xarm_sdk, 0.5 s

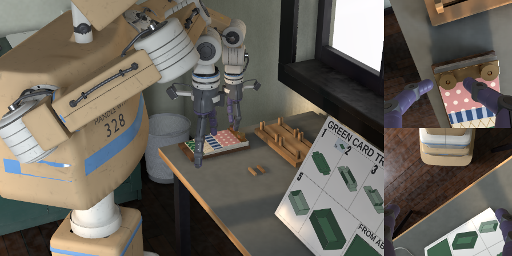R 283 22 313, 0 0 -100, 0 100 0, 126, tips 0 -74 146, 0 74 147. L 223 626 60, 0 0 -100, 44 -90 0, 40, tips 0 28 146, 0 -28 146. Base. Camera 587 -1194 1015, -24 85 -46, 97 26 -2
right.set_servo_cartesian([283.0, 22.1, 313.3, -179.9, -0.1, -180.0])
right.set_gripper_position(850)
right.move_thumb(0.0, -74.4, 146.1)
right.move_index(0.0, 73.6, 146.7)
left.set_servo_cartesian([223.2, 625.7, 60.1, -180.0, -0.2, 26.3])
left.set_gripper_position(269)
left.move_thumb(0.0, 28.5, 146.4)
left.move_index(0.0, -28.0, 146.2)
base.move(0.0, 0.0, 0.0)

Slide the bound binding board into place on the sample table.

right.set_servo_cartesian([282.9, 22.0, 313.3, -179.8, -0.2, -180.0])
left.set_servo_cartesian([223.4, 624.5, 146.7, -180.0, -0.1, 26.3])
left.set_gripper_position(270)
left.move_thumb(0.0, 28.4, 145.6)
left.move_index(0.0, -28.8, 146.1)
base.move(0.1, 0.0, 0.0)
